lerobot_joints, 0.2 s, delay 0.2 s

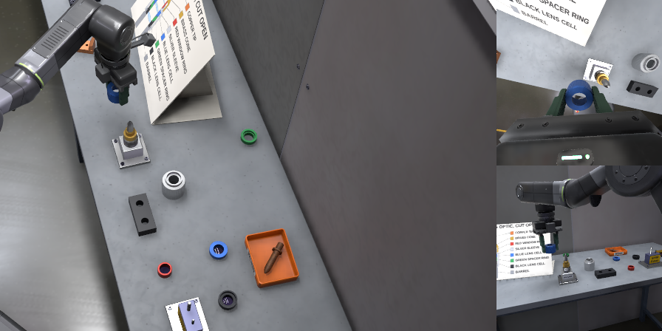R joints -48 49 35 0 96 -161, 552 444 175, 0 0 -100, 48 -88 0, 47. Torso joints 334. Camera 510 -647 1582, 19 51 -84, 98 -18 12
{"j1.pos": -47.7, "j2.pos": 49.4, "j3.pos": 34.6, "j4.pos": 0.1, "j5.pos": 95.9, "j6.pos": -160.7, "grip.pos": 42, "t1.pos": 333.7}

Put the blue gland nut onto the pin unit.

{"j1.pos": -43.6, "j2.pos": 46.2, "j3.pos": 40.2, "j4.pos": 0.0, "j5.pos": 93.5, "j6.pos": -164.8, "grip.pos": 33, "t1.pos": 333.7}
